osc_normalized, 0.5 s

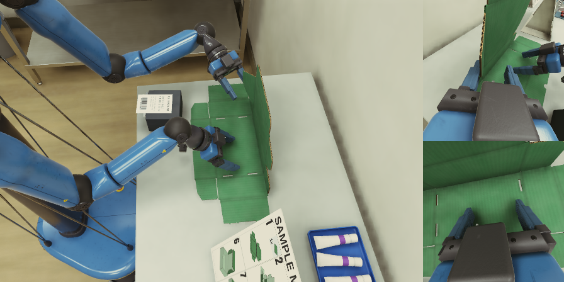R 596 -54 901, 71 1 -70, 1 -100 0, 94. L 642 112 1002, 46 -80 -37, -88 -47 -9, 53. Base. Camera 482 -560 1827, 5 51 -86, 100 -9 0

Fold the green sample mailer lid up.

[0.000, 0.000, 0.000, 0.000, 0.000, 0.000, -1.00, -0.111, 0.024, -0.074, 0.215, -0.198, 0.050, 0.05, 0.000, 0.000, 0.000]
